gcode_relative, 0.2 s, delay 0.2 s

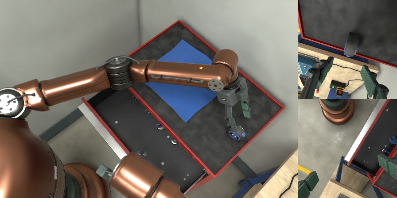R 510 7 443, 0 0 -100, 0 100 0, 138. L 861 296 301, 43 -38 -82, 66 75 -1, 72. Camera 539 -53 1177, -3 43 -90, 100 7 0

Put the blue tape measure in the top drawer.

T2 G91 G1 X0.3 Y-0.9 Z-2.9 A0.0 B0.0 C0.0 S66.7
